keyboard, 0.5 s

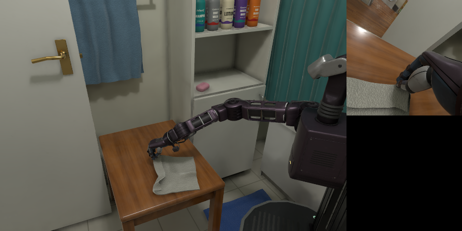R -110 746 924, -23 97 3, -96 -24 12, 0, tips 13 32 105, 18 39 104, 3 44 107, -11 38 102, -23 40 92. Camera 1299, -1 49 87, 100 2 0

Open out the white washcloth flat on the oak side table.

> a8 f7 w2
